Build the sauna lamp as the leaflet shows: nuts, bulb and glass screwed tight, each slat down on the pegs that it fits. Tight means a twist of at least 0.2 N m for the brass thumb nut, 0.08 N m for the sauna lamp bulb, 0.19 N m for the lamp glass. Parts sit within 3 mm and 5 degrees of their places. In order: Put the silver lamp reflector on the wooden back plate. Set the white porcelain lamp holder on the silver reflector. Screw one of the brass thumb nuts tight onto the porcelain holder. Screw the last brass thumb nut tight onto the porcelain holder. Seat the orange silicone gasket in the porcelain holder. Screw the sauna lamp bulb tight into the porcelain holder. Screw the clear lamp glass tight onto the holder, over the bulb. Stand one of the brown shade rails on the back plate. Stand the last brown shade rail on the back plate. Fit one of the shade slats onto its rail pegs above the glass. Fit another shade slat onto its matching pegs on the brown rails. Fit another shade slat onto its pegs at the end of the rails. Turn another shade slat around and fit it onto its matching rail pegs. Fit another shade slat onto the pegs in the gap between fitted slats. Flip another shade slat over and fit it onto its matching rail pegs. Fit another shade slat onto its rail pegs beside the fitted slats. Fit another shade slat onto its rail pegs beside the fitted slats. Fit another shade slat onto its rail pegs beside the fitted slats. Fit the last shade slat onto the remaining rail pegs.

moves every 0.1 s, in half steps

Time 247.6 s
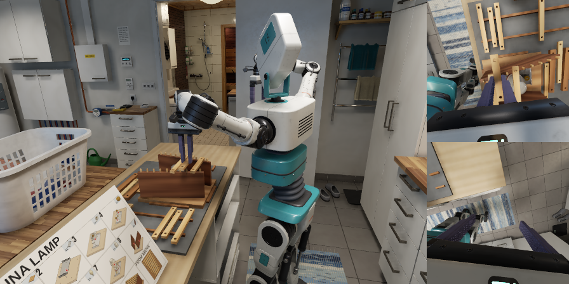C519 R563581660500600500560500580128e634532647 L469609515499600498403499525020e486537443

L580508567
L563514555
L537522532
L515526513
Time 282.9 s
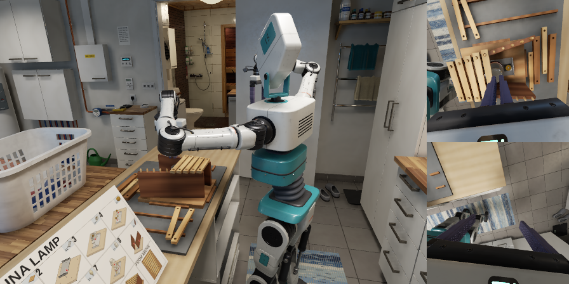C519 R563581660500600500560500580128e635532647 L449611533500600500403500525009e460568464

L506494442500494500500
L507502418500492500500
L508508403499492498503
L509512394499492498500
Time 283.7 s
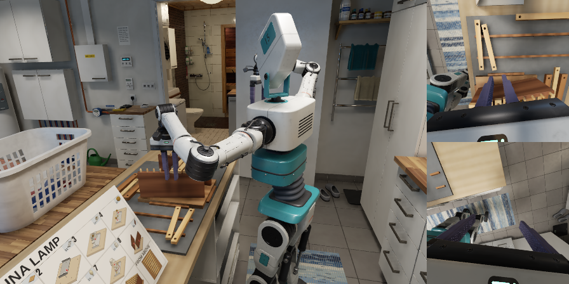C519 R563581660500600500560500580128e635532647 L452619491500600501401500512024e486574430

L508564413497494500504
Re501500502 L507574421499494498500e579510458
L504580431500496500503e571508470
L504576446500496500500e554500478
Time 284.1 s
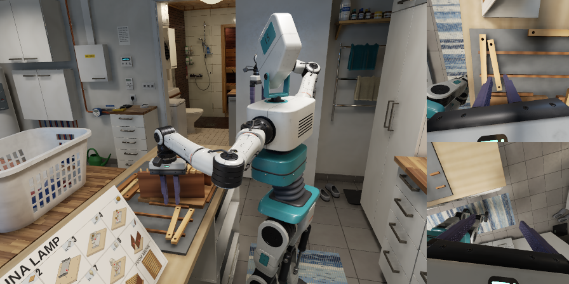C519 R563581660500600500560500580128e635533647 L454636474501600500400501508031e504576421

Re500502500 L504568459498496501500e539500488
L501550476
L501530492
L499514498
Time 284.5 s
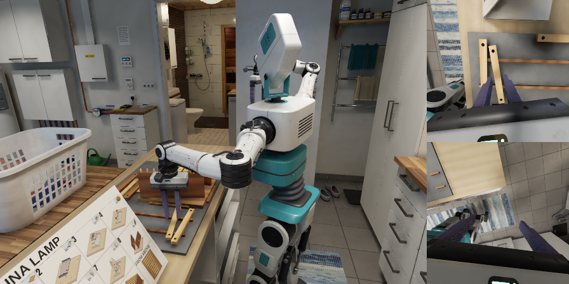C519 R563580660500600500560500580128e634533647 L454646470500600500400500507031e509575419

L500504500
hold
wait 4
L501502502
L501506502502498499500
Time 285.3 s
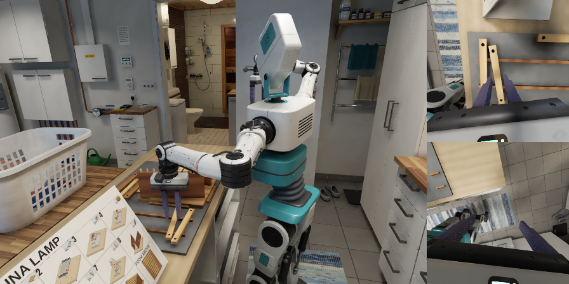C519 R563581660500600500560500580128e634533647 L454646470500600500400500507031e510575419

L501512502
L498516501
L500518500
L500516500
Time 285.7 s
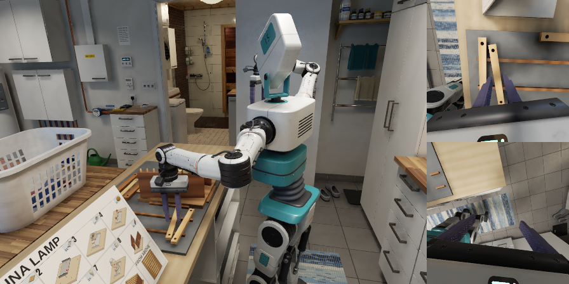C519 R563581660500600500560500580128e634533647 L454650470500600500400500506031e509575419

L500510500
hold
hold
L500500500500500500478
hold
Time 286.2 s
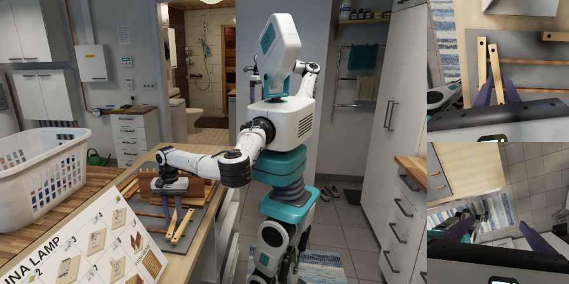C519 R563581660500600500560500580128e634533647 L454651470500600500400500506031e509575419

hold
hold
hold
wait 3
L500486500
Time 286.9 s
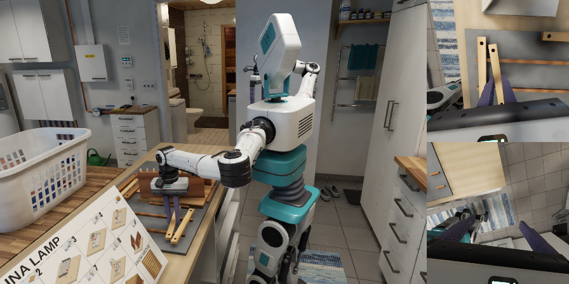C519 R563581660500600500560500580128e634533647 L454651470500600500400500506020e509575419

L500470500
L500446500
L501422502e498508501
L501402504e488510504
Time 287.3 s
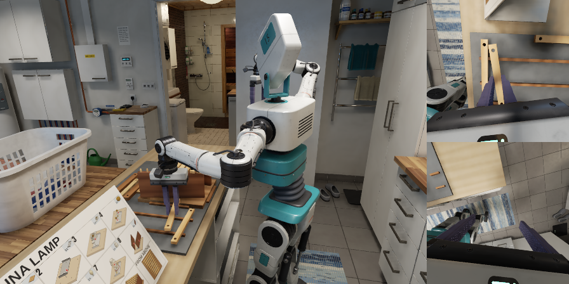C519 R563580660500600500560500580128e634533647 L454639470500600501400500506020e510576419

L499392511
L496396534499502498500e448486518
L496408559499504498500
L493434585499508498500
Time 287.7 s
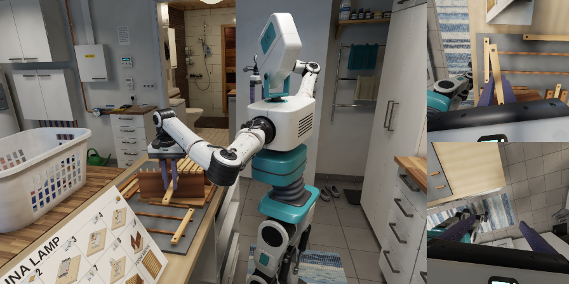C519 R563581660500600500560500580128e634533647 L454616478500600500400500507020e499574423

L490458604500510500500
L490474614500510500500
L492482616500510500500
L490484614500510500500
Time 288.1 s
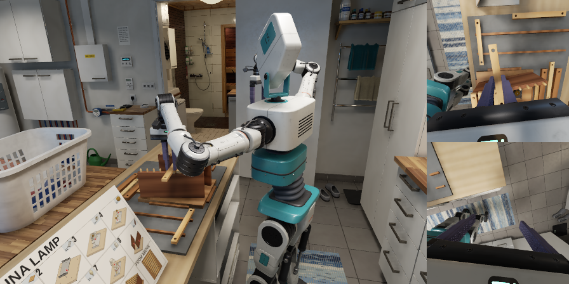C519 R563581660500600500560500580128e634533647 L452609502500600499401500515020e477572438

L490484614503510500500e426484591
L490486614503510500500e439480591
L491490609501510502500e451472587
L494510586501508502500e469476565
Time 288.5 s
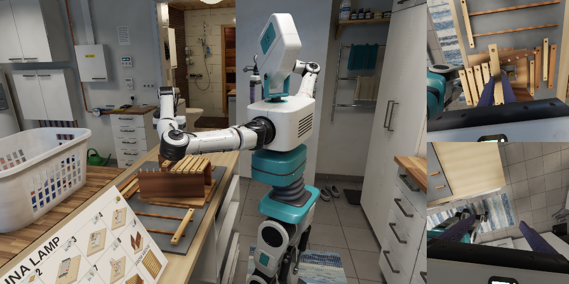C519 R563581660500600500560500580128e634533647 L449606527501600499403501523020e462568459

L496530559e484492538
L496536531503502500500
L497530510
L500518500
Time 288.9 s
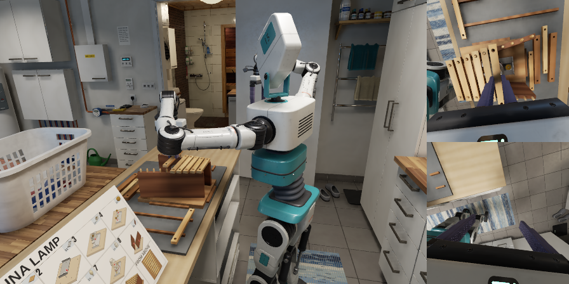C519 R563581660500600500560500580128e634533647 L449613535500600500403500525020e460568465

hold
hold
hold
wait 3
L500500497
